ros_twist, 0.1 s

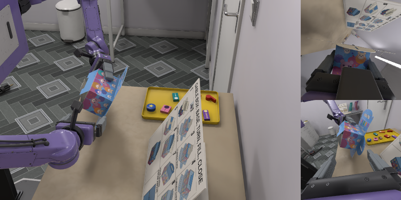R 423 -151 178, 0 94 -35, 100 0 0, 94. L 429 42 170, 33 -93 -16, 47 1 88, 83. Base. Camera 706 -917 837, -10 80 -59, 99 12 0

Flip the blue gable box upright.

right_twist: {linear: {x: 0.000, y: 0.000, z: 0.000}, angular: {x: 0.00, y: 0.00, z: 0.00}}
right_gripper: {position: 0.094}
left_twist: {linear: {x: 0.000, y: 0.000, z: 0.008}, angular: {x: 0.04, y: -0.71, z: -0.02}}
left_gripper: {position: 0.082}
cmd_vel: {linear: {x: 0.000, y: 0.000}, angular: {z: 0.00}}
